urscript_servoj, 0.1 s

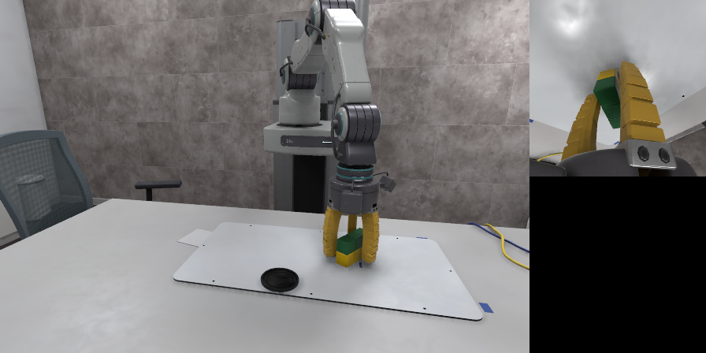R joints -20 69 76 34 54, 535 173 16, 0 0 -100, -56 -83 0, 56. Torso joints 506. Camera 1103 157 313, -93 -25 -26, -25 97 -1
servoj([-0.3480, 1.2100, 1.3329, 0.6007, 0.9401])
rq_move(113)
set_torso([0.506])

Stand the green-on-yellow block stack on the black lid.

servoj([-0.3467, 1.2122, 1.3292, 0.6029, 0.9389])
rq_move(138)
